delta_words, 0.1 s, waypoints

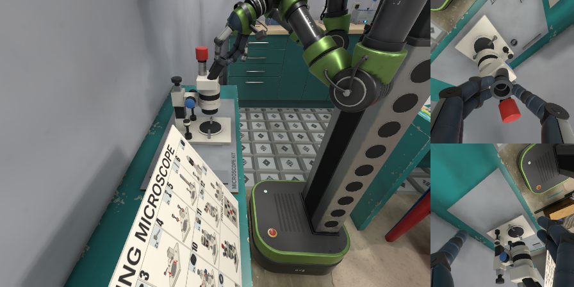R 62 257 958, -18 94 -29, 84 0 -54, 109, tips 0 -64 146, 12 62 147, -12 63 147. L 21 183 666, -49 87 5, -66 -33 -67, 27, tips 0 23 145, 12 -20 145, -12 -22 146. Base. Camera 1279, -1 62 79, 100 2 0

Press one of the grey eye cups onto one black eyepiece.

R left 1 tipaway 0 open 1t500500500i500500500m500500500 L left 2 down 3 tipaway 0 close 15t500488496i500508498m500509498 B500500500
